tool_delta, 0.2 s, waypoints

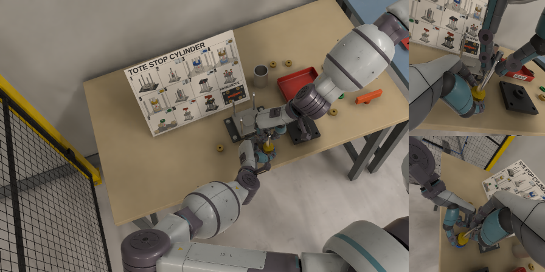R 78 1211 604, 1 100 1, -97 0 24, 2, tips 25 45 153, 34 70 156, 9 64 153. L 71 1315 603, 64 65 42, 55 0 -84, 21, tips 21 -29 153, 22 -85 155, 9 -56 79. Base. Camera 1350, -11 89 45, 99 12 0

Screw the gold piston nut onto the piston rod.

R501500501500502465498t498520492i497484494m500495497 L499500499500500500485t503477494i503523494m500500501 B500500500
